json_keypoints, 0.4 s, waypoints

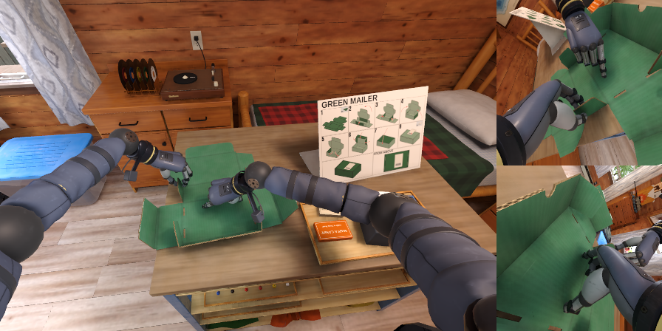R 561 -27 12, 39 -2 -92, 3 100 -1, 73, tips 13 -12 122, 15 108 123, 6 44 74, -10 41 66, -21 39 59. L 647 103 53, 8 0 -100, 1 100 0, 11, tips 15 -34 125, 24 -60 126, 6 -59 126, -10 -40 66, -22 -39 60. Base. Head -12 46. Camera 123 -18 633, 68 -15 -72, -22 -98 0
{"right": {"points": [514.0, -24.4, 122.2, 559.7, -73.2, 12.3, 562.2, 19.3, 11.2], "thumb": [13.0, -11.8, 121.8], "index": [15.2, 107.7, 122.8], "middle": [6.4, 43.8, 74.0], "ring": [-9.7, 40.5, 65.8], "little": [-21.4, 39.0, 59.5]}, "left": {"points": [637.4, 103.0, 172.5, 647.1, 118.5, 52.9, 646.9, 87.9, 52.9], "thumb": [15.0, -34.0, 124.5], "index": [23.6, -60.0, 125.9], "middle": [6.3, -59.3, 125.7], "ring": [-10.1, -40.2, 66.2], "little": [-21.6, -39.0, 59.8]}, "base": [0.0, 0.0, 0.000], "head": [-0.218, 0.803]}

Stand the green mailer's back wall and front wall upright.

{"right": {"points": [516.3, -25.5, 101.2, 559.5, -74.6, -9.2, 561.3, 16.1, -11.5], "thumb": [19.2, -8.6, 122.5], "index": [21.2, 111.7, 121.3], "middle": [5.7, 43.9, 74.1], "ring": [-9.8, 40.5, 65.8], "little": [-20.7, 39.2, 59.8]}, "left": {"points": [640.7, 104.5, 169.2, 649.9, 114.3, 49.6, 649.9, 94.3, 49.6], "thumb": [15.1, -41.4, 124.6], "index": [23.6, -51.2, 125.9], "middle": [6.3, -51.3, 125.7], "ring": [-10.2, -40.1, 66.4], "little": [-21.3, -39.1, 60.0]}, "base": [0.0, 0.0, -0.001]}
